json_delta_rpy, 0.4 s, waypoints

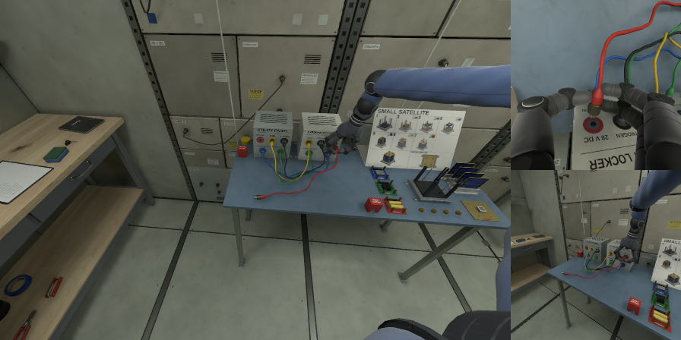R 847 -533 120, 10 19 -98, 21 96 20, 12, tips 0 -18 157, 15 16 159, -15 18 160. Base. Camera 136 -24 760, 71 -11 -70, -16 -99 -1

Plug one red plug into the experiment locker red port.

{"arm": {"position": {"x": 8.1, "y": -2.0, "z": -0.5}, "rotation": {"roll": 0.5, "pitch": -0.5, "yaw": 5.5}, "grip": 0.00, "thumb": {"thumb_x": 0.0, "thumb_y": 7.1, "thumb_z": -3.4}, "index": {"index_x": 0.0, "index_y": -5.8, "index_z": -2.7}, "middle": {"middle_x": 0.0, "middle_y": -8.8, "middle_z": -3.7}}, "base": {"forward": 0.1, "left": 0.1, "turn_left": 0.0}}
